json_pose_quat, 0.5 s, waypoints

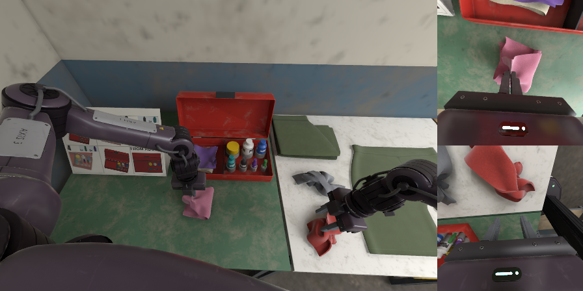R 407 -237 133, -7 24 -97, -96 -26 0, 44. L 391 208 76, 0 0 -100, 26 -96 0, 2. Base. Head 17 52. Camera 128 22 758, 59 18 -79, 30 -96 0
{"right": {"position": [0.407, -0.237, 0.133], "rotation": [0.077, -0.788, 0.602, 0.102], "gripper": 0.044}, "left": {"position": [0.391, 0.208, 0.076], "rotation": [0.001, 0.991, 0.132, -0.002], "gripper": 0.002}, "base": [0.000, 0.000, 0.000], "head": [0.300, 0.902]}

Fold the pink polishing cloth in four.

{"left": {"position": [0.391, 0.208, 0.053], "gripper": 0.003}, "head": [0.301, 0.902]}
